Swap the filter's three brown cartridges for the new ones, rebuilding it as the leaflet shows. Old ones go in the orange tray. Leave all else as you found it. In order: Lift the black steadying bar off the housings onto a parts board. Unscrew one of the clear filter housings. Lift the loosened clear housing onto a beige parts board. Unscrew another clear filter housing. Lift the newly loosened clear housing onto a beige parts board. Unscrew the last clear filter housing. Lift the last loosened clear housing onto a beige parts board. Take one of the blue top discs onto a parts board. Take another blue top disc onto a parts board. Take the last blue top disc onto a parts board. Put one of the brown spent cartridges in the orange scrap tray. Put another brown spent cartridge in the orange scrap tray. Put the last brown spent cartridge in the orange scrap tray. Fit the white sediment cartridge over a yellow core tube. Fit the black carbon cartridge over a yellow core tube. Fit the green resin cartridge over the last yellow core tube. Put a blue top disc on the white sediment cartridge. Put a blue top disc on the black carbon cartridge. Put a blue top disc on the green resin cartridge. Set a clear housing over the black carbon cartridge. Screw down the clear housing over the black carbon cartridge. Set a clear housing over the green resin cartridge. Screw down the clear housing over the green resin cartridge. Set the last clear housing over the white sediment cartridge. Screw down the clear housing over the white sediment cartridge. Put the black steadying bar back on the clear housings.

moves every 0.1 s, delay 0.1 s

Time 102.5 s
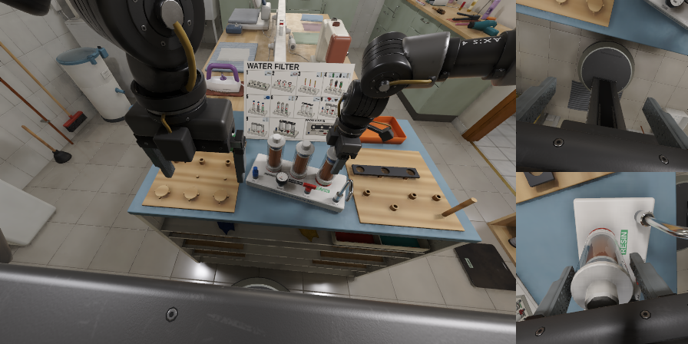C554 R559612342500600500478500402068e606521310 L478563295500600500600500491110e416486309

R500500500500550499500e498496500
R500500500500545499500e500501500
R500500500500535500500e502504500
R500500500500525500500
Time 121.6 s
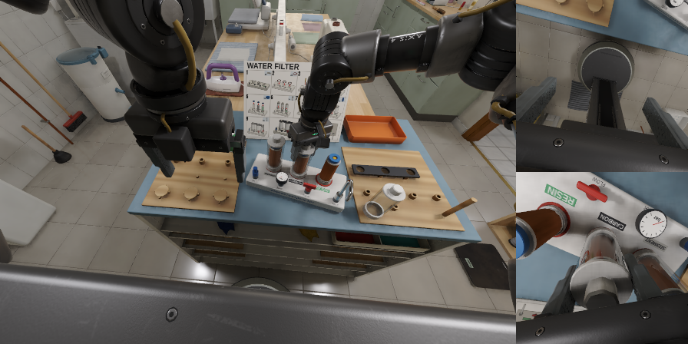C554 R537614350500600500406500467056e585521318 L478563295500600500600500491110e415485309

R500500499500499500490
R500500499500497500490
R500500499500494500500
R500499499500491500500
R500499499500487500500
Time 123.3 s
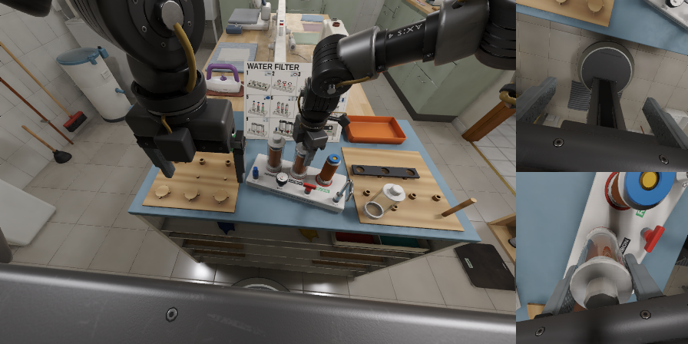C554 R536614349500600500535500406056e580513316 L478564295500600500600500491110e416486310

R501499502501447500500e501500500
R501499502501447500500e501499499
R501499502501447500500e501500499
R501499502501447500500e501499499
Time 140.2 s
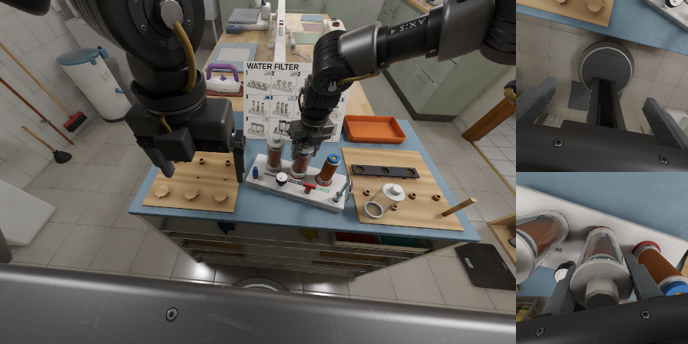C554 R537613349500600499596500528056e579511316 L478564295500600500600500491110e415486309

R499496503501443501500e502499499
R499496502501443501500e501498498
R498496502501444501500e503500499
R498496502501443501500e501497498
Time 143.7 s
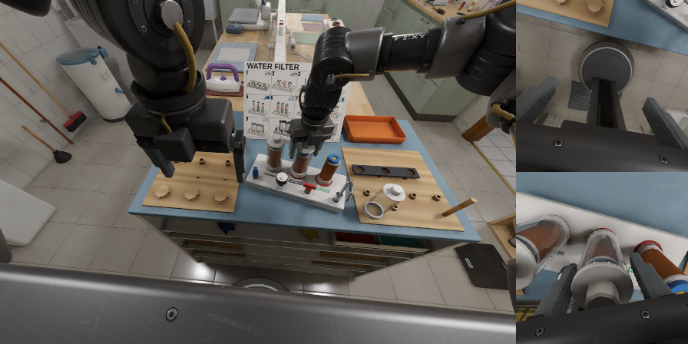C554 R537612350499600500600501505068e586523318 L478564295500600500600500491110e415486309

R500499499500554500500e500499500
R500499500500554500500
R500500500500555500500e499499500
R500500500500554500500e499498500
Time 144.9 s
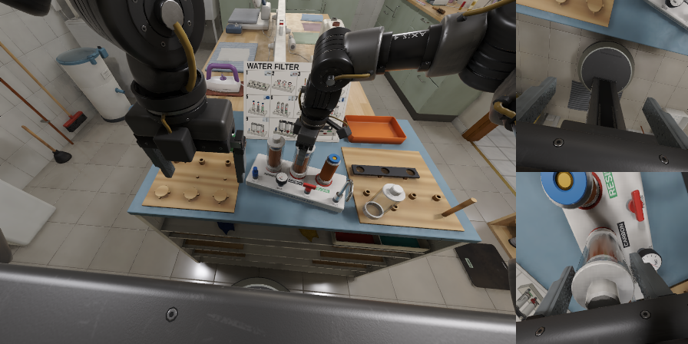C554 R537612350500600500453500412068e585521318 L478564295500600500600500491110e415486309

hold
R500500500
hold
hold
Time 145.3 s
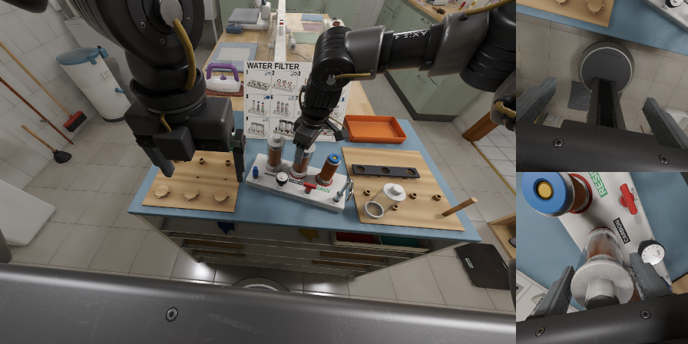C554 R537612350500600500442500419068e585521318 L478563295500600500600500491110e415485309

hold
R500500500500500500460
R500500500500500500460
R500500500500500500460
R500500500500500500460
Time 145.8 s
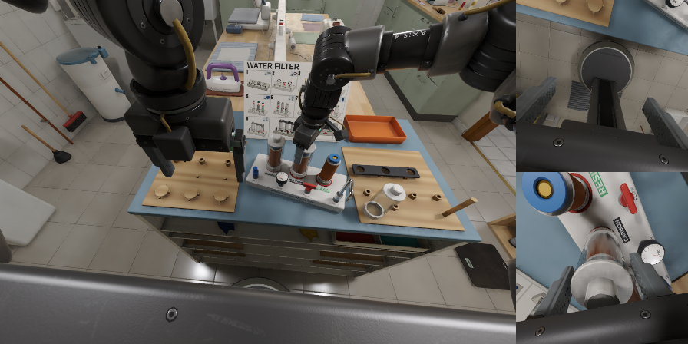C554 R537612350500600500442500419066e585521318 L478563295500600500600500491110e415485309

R500500500500500500490
R500500500500500500490
R500500500500498500490
R500499500500491500500
R500499500500482500500
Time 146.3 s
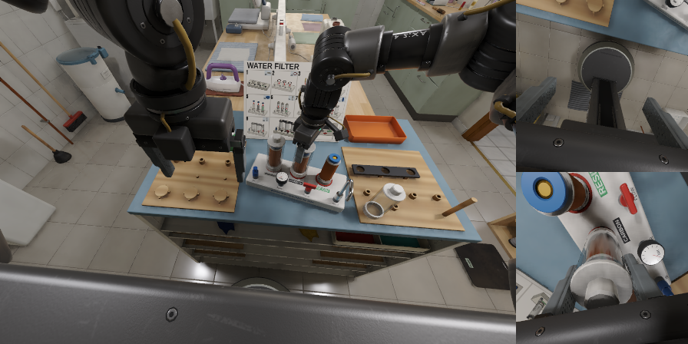C554 R536612350500600500442500418056e585522318 L478563295500600500600500491110e415485309

R501499500500470500500
R501498500500461500500
R501497500500452500500e496487497
R501497501500447500500e494485496
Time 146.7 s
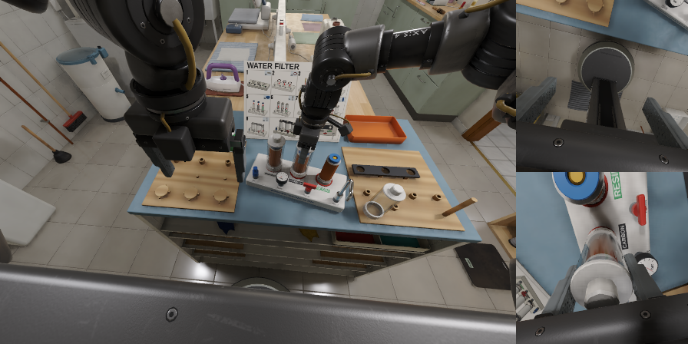C554 R537612350499600500475500403056e585520318 L478563295500600500600500491110e416485309

R501496501500445500500e493485496
R501496501501444500500e494486496
R501496501501444500500
R501496502501444500500
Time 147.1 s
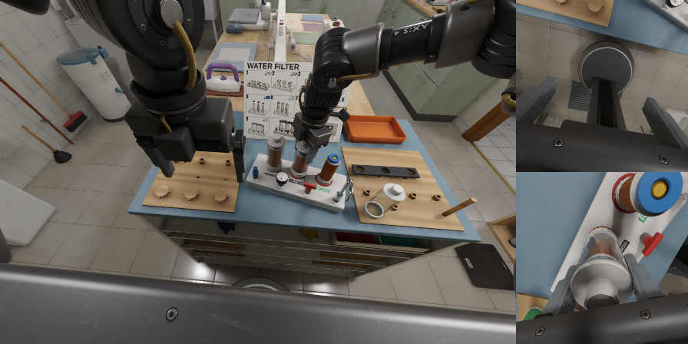C554 R537612349499600500547500412056e583515317 L478563295500600500600500491110e416486309

R501496502501444500500
R500496502501443500500
R500496502501443500500
R500496502501443500500e497493497
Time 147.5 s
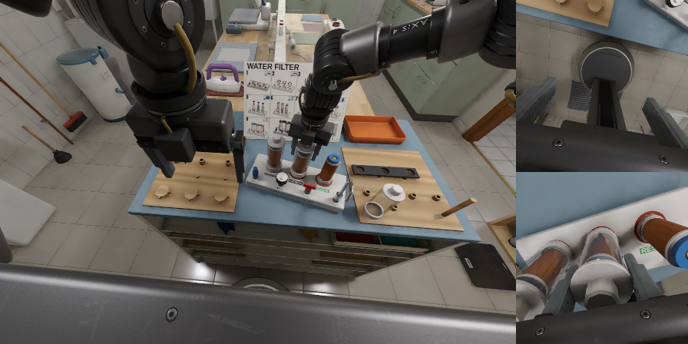C554 R537612349500600500595500470056e580512316 L478564295500600500600500491110e416486310

R500496502501444500500e501497498
R500496502501444500500e501498499
R499496502501444500500e501499499
R499496502501444500500e501498499
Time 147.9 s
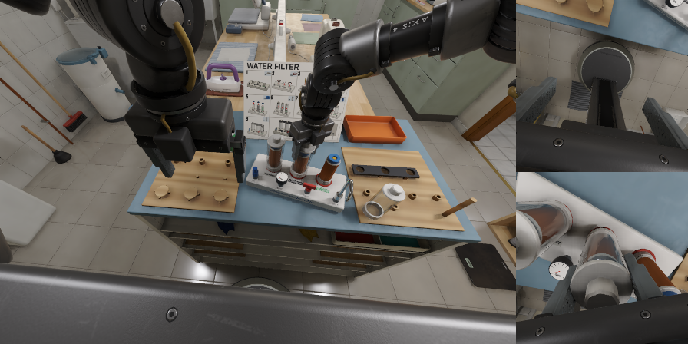C554 R537612349500600500589500545056e580511315 L478563295500600500600500491110e415486309

R499496502500444500500e499496498
R499496502500444500500e500498499
R499496501500448500500
R499498500501454500500e500499500
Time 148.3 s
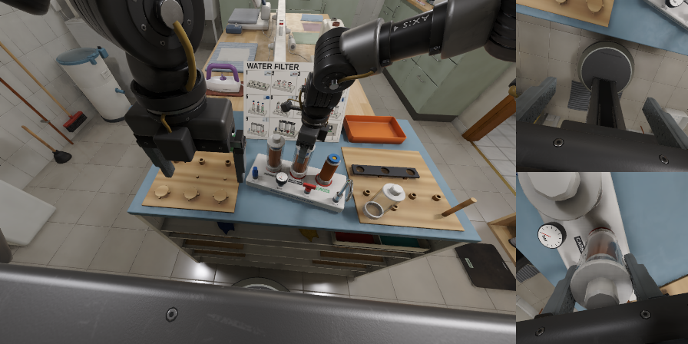C554 R537611350500600500532500595056e579510315 L478563295500600500600500491110e415486309

R500499500501463500500e502501501
R501500500500472500500e502502501
R501500500500485500500
hold
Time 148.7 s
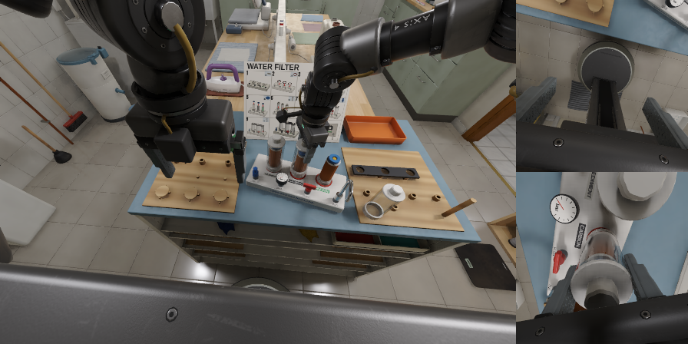C554 R537611350500600501480499598056e580510315 L478564295500600500600500491110e416486309

R499499499500499500500
hold
hold
hold
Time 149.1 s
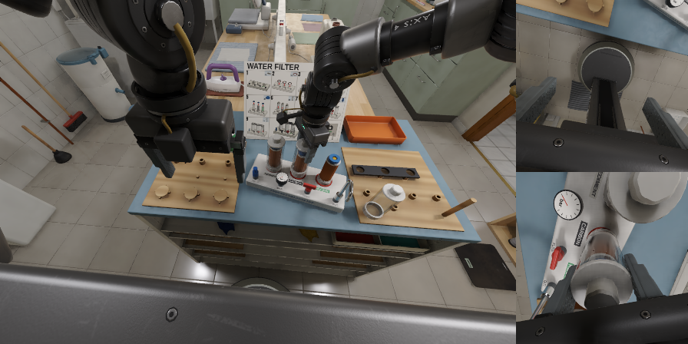C554 R537611350500600500475500597056e580510315 L478564295500600500600500491110e416486309

R500498500
R500496500
R500491500
R500486500
R500479500
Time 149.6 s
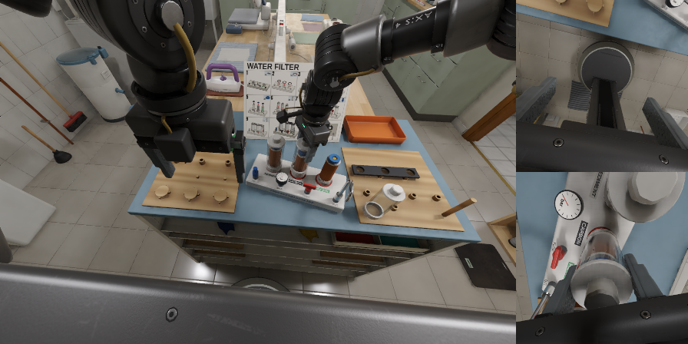C554 R537610350500600500475500597056e580509314 L478564295500600500600500491110e416486309

R501473499
R500469500
R500467500
R499466500
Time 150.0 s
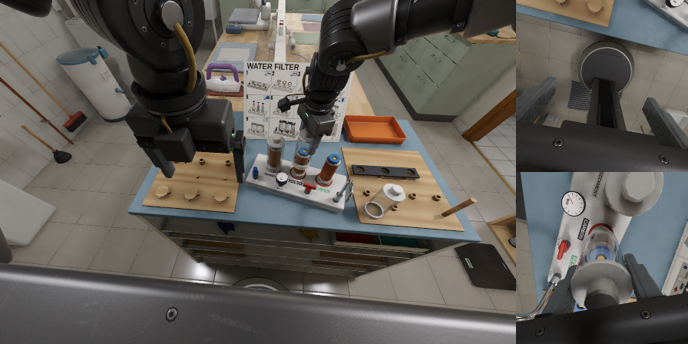C554 R537600350500600500475499597056e580503311 L478564295500600500600500491110e416486309

R500465500
R500465500
R501466499
R504468498499501500500
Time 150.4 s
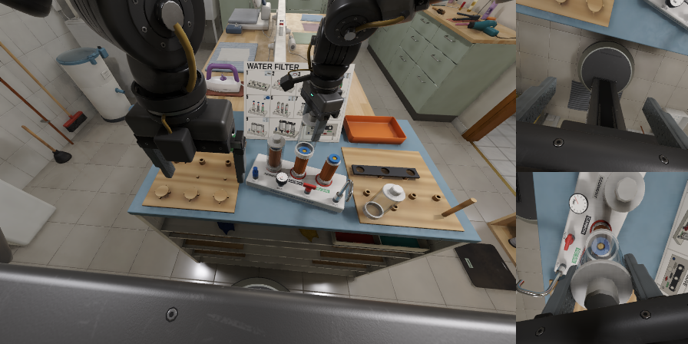C554 R537586350500600500475499597056e580496306 L478564295500600500600500491110e416486309

R510471497499502500500
R521478495500504500500
R532485493500505500500
R544492490500507500500
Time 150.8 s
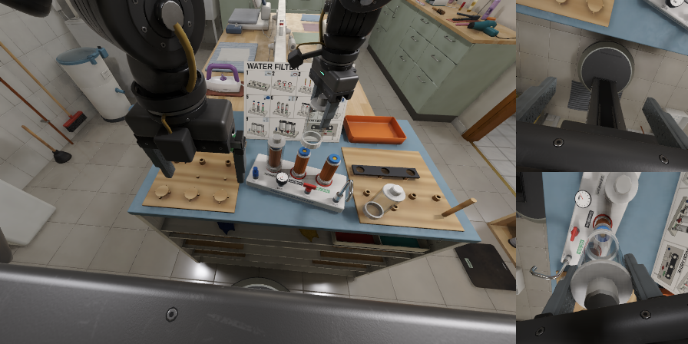C554 R541575349500600500477500597056e582490301 L478564295500600500600500491110e416486309

R550497488500509500500e538496482
R553500487500510500500e539497480
R552499487500510500500
R551499487500509500500e540506482
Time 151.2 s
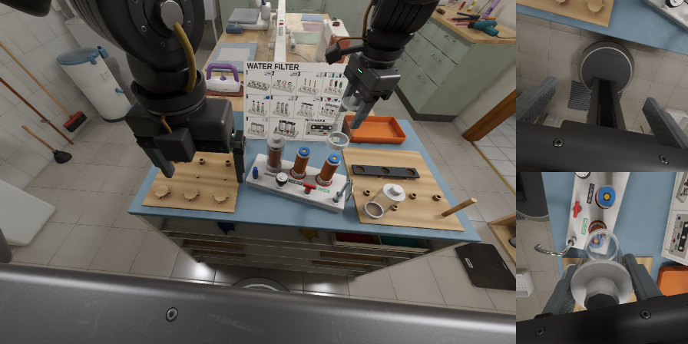C554 R559573344499600500489500599056e597488294 L478564295500600500600500491110e415486309

R551499486499509499500e541511483
R552500486499509499500e539511481
R554501486500510499500e536508477
R552502484500510500500e533507475
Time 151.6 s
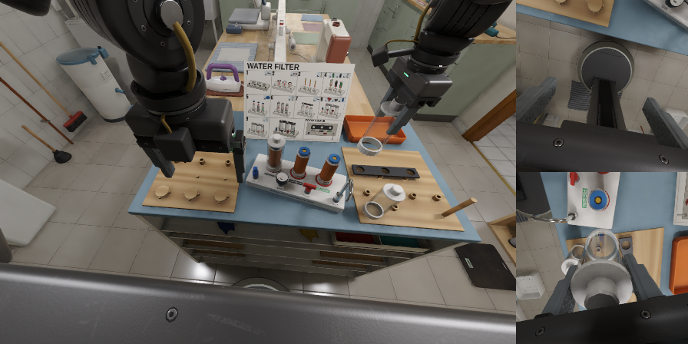C554 R580573339499600500501500600056e613491286 L478564295500600500600500491110e416486309

R550504481500510500500e532508474
R549505479500510500500
R548507477500510499500
R547507476499510499500
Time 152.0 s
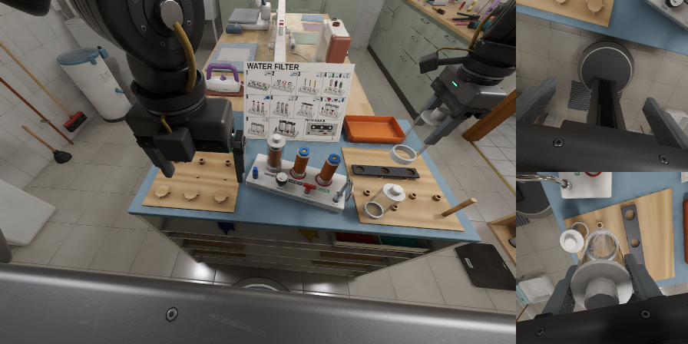C554 R600575332499600500515500599056e627495275 L478564295500600500600500491110e416486309

R547509475499510499500
R545510476500510500500
R541515477500509500500e524517473
R535523479500509500500
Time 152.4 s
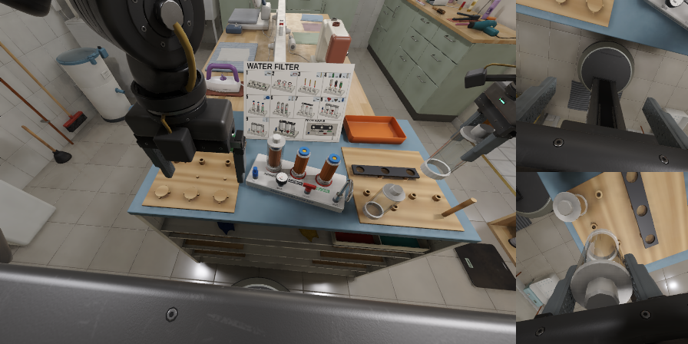C554 R618578322499600500529500596056e638501264 L478564295500600500600500491110e415486309

R528532481500508499500
R520540484500507499500
R513544487500505500500
R506544491500504500500
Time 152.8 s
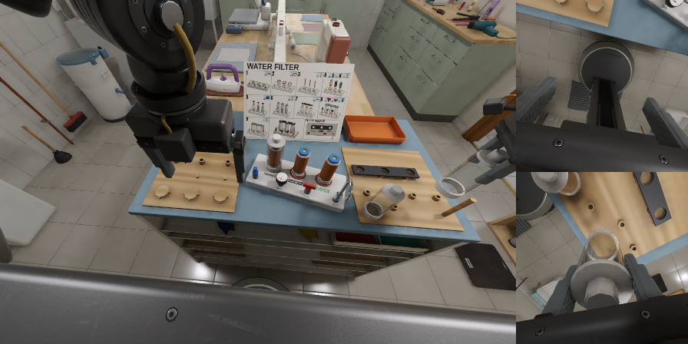C554 R630590314500600500539500592056e647511256 L478564295500600500600500491110e415486310

R503541494500503500500
R500538497e508527504
R500536498e508530504
R500532500e506525505
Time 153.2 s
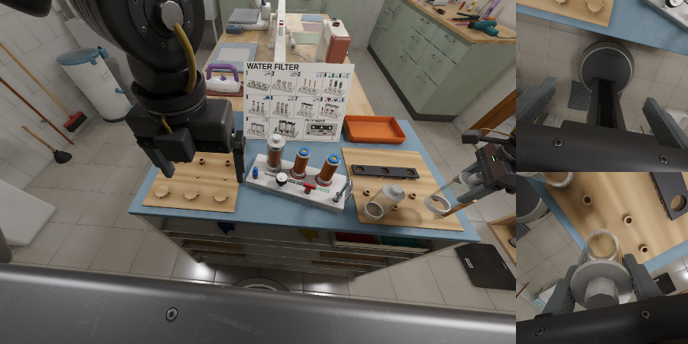C554 R632607311500600500543500590056e651521256 L478564295500600500600500491110e415486309

R500527500e504519504
R500520500e503515503
R500513500e502512501
R500505500
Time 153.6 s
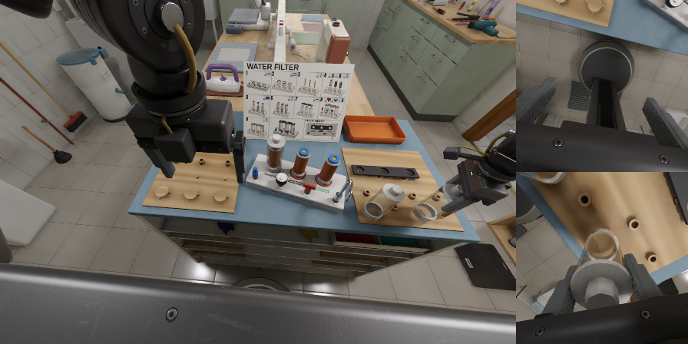C554 R632619311500600500543500590056e653530258 L478564295500600500600500491110e415486309

hold
R499499500
hold
hold
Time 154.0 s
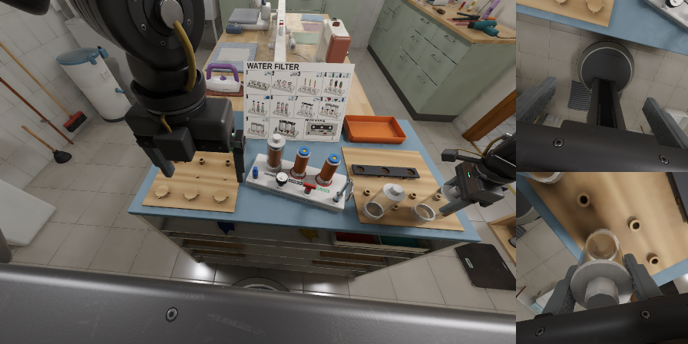C554 R632620311500600500543500590056e653531258 L478563295500600500600500491110e415486309

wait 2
R500501500
R500502500
R500503500
R500503500
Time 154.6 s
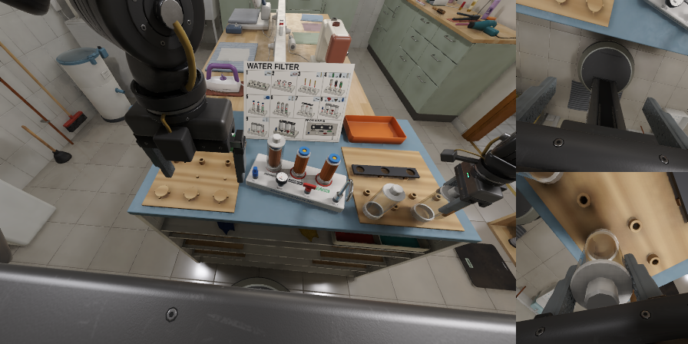C554 R632621311500600500543500590056e653531258 L478563295500600500600500491110e415486309

R500503500
R500503500
R499503499
R499503499
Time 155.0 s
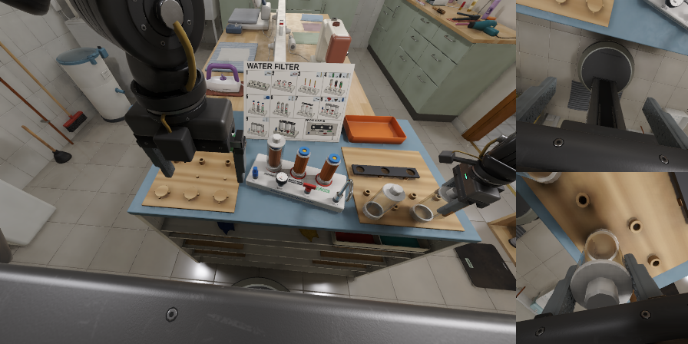C554 R632622311500600500543500590056e653532258 L478563295500600500600500491110e415486309

R500499500
R500499500
hold
hold
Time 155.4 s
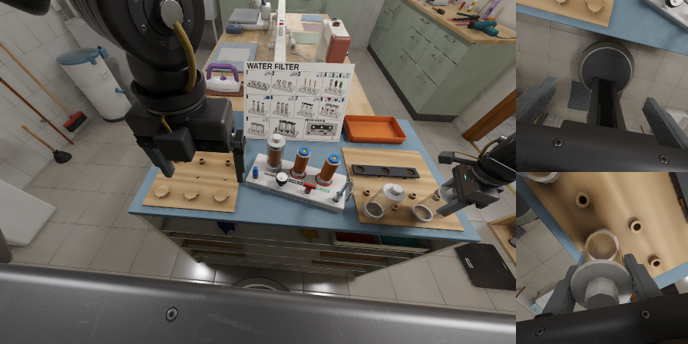C554 R632622311500600500543500590056e653532258 L478563295500600500600500491110e415486309

hold
hold
R500500499500500500519
hold
hold
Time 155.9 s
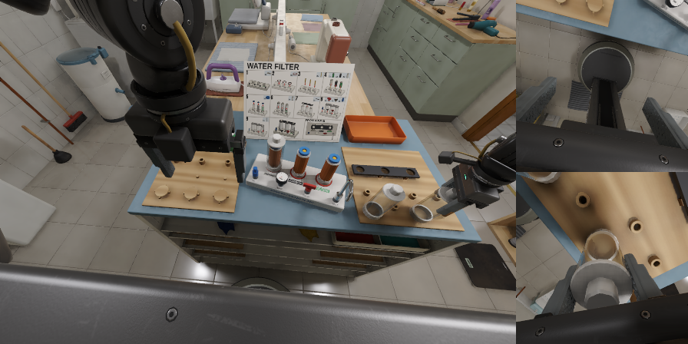C554 R632622311500600500543500590059e653532258 L478563295500600500600500491110e415486309

hold
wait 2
R499496500 L502502504500499500495
R500492500 L505504509500497500491
R500485500 L510508517500495500500e510499502
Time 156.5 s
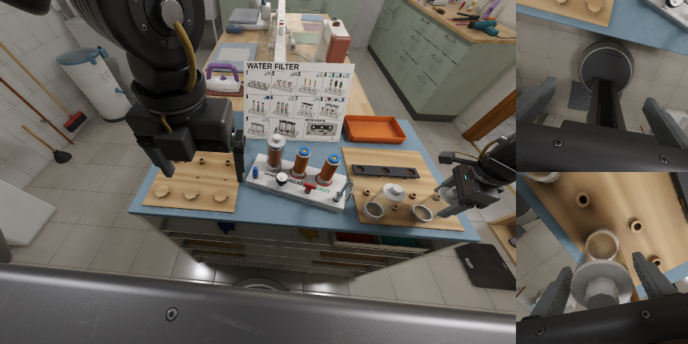C554 R632622311500600500543500590075e653532258 L478564296500600500600500491110e416486310

R500479500 L515511525500492500494e514499502
R499472501 L520514533500490500500e520504508
R499469501500500500503 L522516538500489500496e524510513
R499467501 L523517541501488500500e526505509
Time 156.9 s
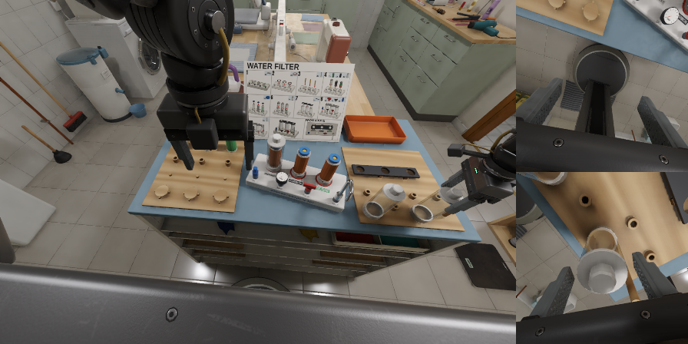C554 R632614311499600500543500590075e653529257 L484568305500600499600500501096e421486312

R498468501499500500492 L523518541501487500495e526505508
R493471503499499500500 L523517540501487499500e526509510
R488475507500498500486 L523517540501488499496
R479480513500498499500 L523517541501488499500
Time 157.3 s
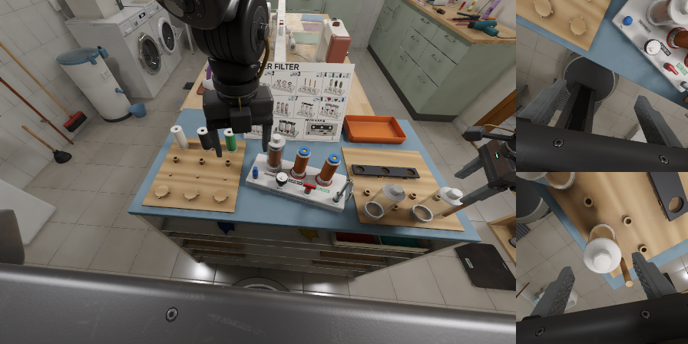C554 R631602312499600500543500590067e652524256 L493575321500600499598501518087e432490316

R471483518500497499494e484477523 L524518541501488500495
R466487521499496500500e478471527 L523518541501488500500
R465488522499496500500e476472527 L523518541501488500500
R467489520500497500500e477480525 L522519540500488499500
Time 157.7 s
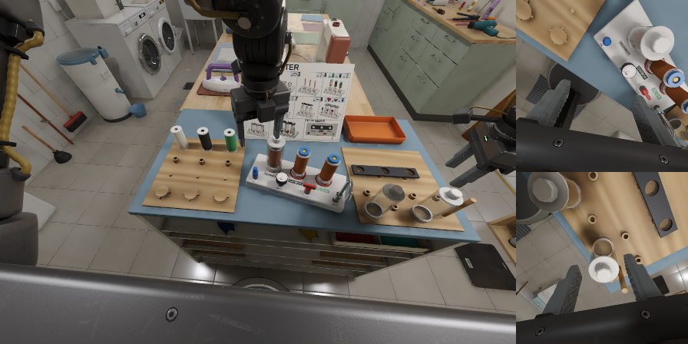C554 R621595318500600500539500592055e646515264 L502582336500600500594501533078e444496320

R472490518500497500500e482486521 L522519538501489499500
R479493513e487491515 L521519534501491500500
R487496508500499501500e492494510 L519517528501494500503
R494499503e497498504 L514514520
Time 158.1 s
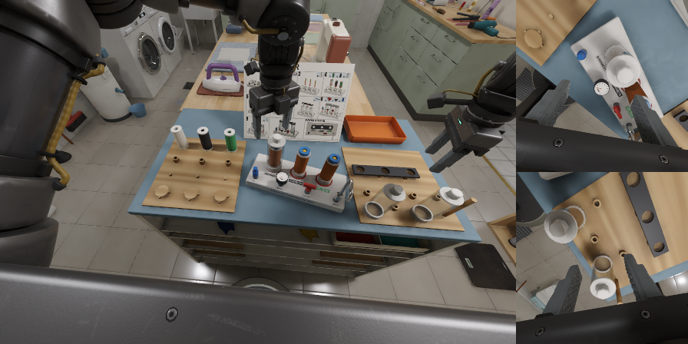C554 R610591325501600500535500594055e638508273 L511589351500600500588500547078e457505323

L509509513501499499497
L504505506
hold
L499500500500500500500
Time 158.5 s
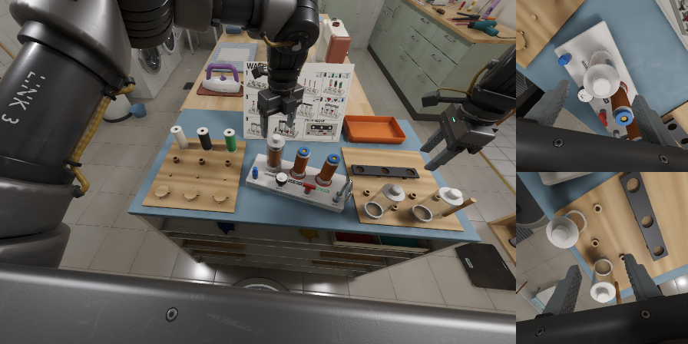C554 R608591326500600500535500594055e637508274 L515593358500600500587500549077e463509324

hold
hold
hold
hold
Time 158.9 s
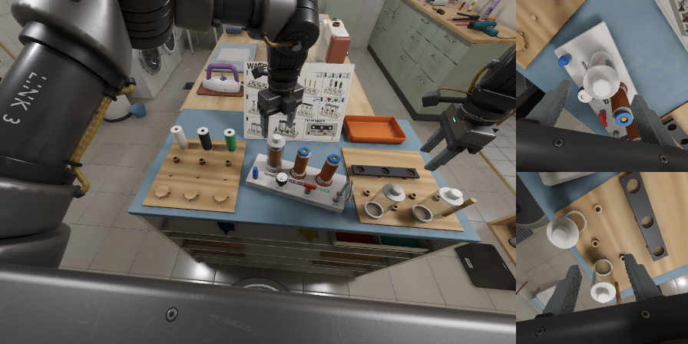C554 R608591326500600500535500594055e637508274 L515594358500600500587500549077e463510324

hold
L500502500500500500503
L500506500500500500496
L500512499
L500517499500500500493
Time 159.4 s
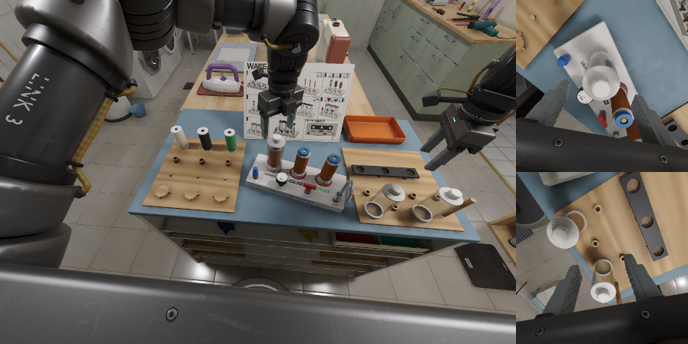C554 R608591326500600500535500594055e637508274 L515595358500600500587500549073e463510324

L500521499
L500524500500500500497
L500526500
L500526500
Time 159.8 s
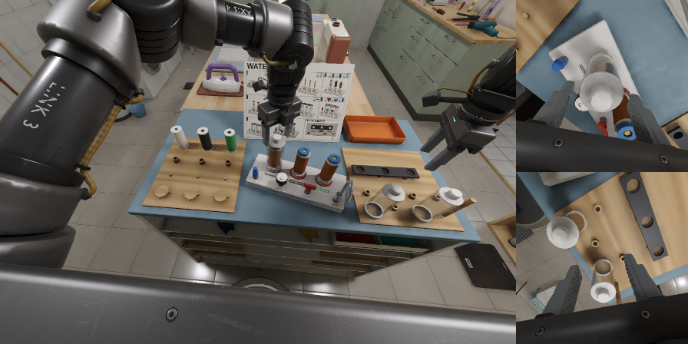C554 R608591326500600500535500594055e637508274 L515604357500600500587500549068e463515326

L500524500
L499520499
L499514499
L499508500
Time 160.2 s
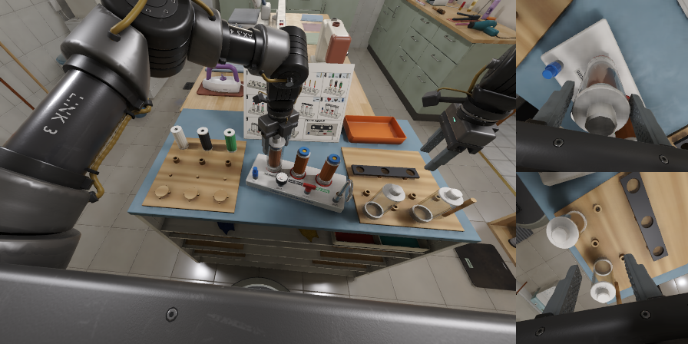C554 R608591326500600500535500594055e637508274 L515613357500600500587500549068e463521328

L500504500
hold
hold
hold
L499500500500499500460
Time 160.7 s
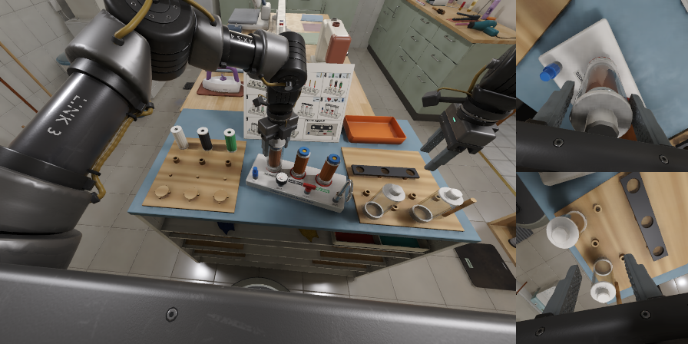C554 R608591326500600500535500594055e637508274 L515614357500600500587500549068e463522329

L499500500500499500460
L500500500500500500460
L500500500500500500460
L500500499500500500490
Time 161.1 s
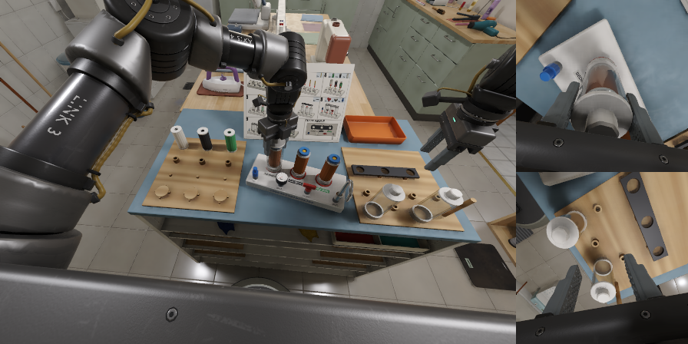C554 R608591326500600500535500594055e637508274 L515614357500600500587500550056e463523329

L500500499500500500490
L500499499500499500490
L500499499500498500500
L500499499500495500500
L500499499500491500500
L500499499500487500500
L500499499500483500500
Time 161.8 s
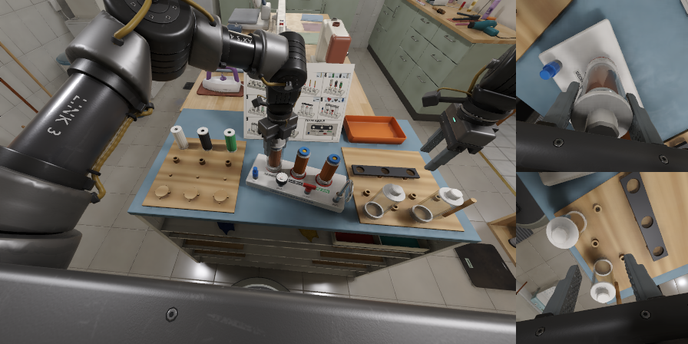C554 R608591326500600500535500594055e637508274 L515614357500600500584500554056e463523329

L500499499500478500500
L500499499500472500500
L500499499500466500500
L501499499500460500500
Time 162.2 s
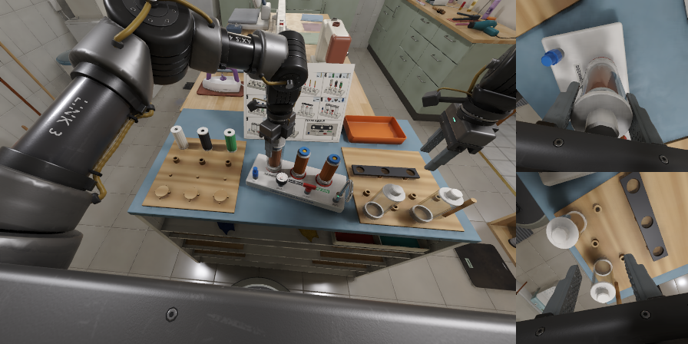C554 R608591326500600500535500594055e637508274 L515614357500600500565500576056e462525329

L501499500500456500500e500504501
L501499500500452500500e501501500
L501499500500450500500e501499499
L501499500500448500500e501498499
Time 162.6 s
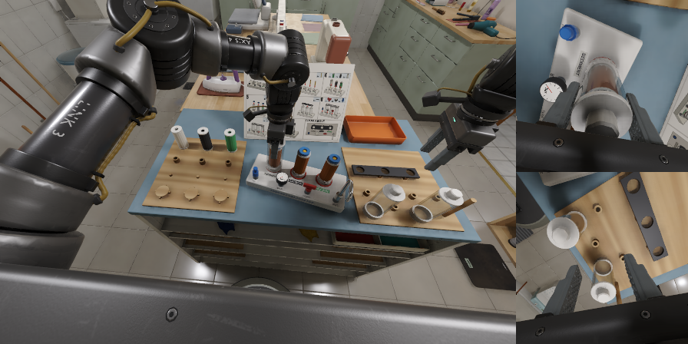C554 R608591326500600500535500594055e637508274 L515614357500600500511500599056e462527330

L501499500500447500500e501499499
L501499501500448500500e501499499
L501499501500449500500e501501500
L501499501500448500500e501500500
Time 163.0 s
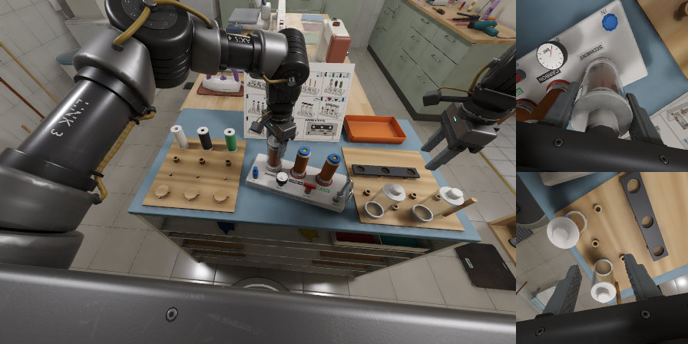C554 R608590326500600500535500594055e637508274 L515614357500600500443500582056e462526330

L501499501500448500500e501499500
L501499502500447500500e501499500
L500499502500448500500e501498499
L500499502500448500500e500499499
